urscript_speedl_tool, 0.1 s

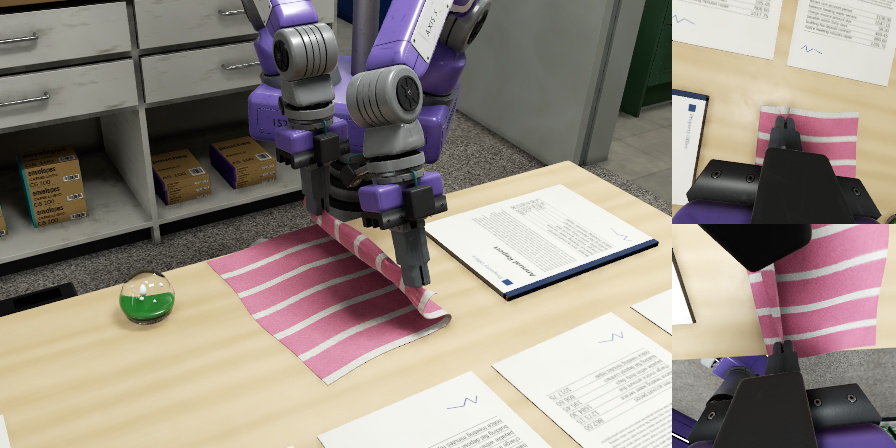R -15 534 930, 9 99 -11, -81 0 -58, 3. L 112 527 743, 21 91 -35, -86 0 -51, 2. Camera 602, 1 52 85, 100 -2 0

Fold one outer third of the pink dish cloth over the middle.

speedl(in_tool([-0.013, 0.060, 0.079, 0.00, 0.00, 0.00]), a=5) # right
rq_move(242) # right
speedl(in_tool([-0.035, 0.067, 0.091, 0.00, 0.00, 0.00]), a=5) # left
rq_move(255) # left
